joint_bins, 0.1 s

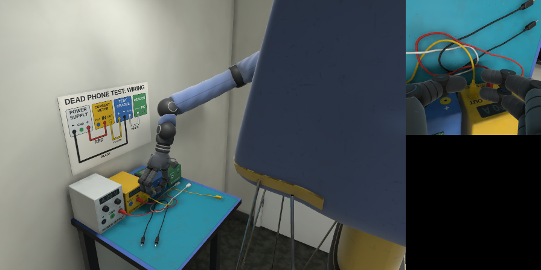R joints 66 35 -98 110 -55 -18 63, 598 4 66, 0 36 -93, -4 93 36, 20, tips 0 -22 159, 15 20 160, -15 20 160. Torso joints 914. Camera -67 614 660, 53 -77 -35, -82 -57 1

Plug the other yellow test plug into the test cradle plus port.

129 128 128 127 127 131 122 33 128 128 128 128 128 128 128 128 128 128
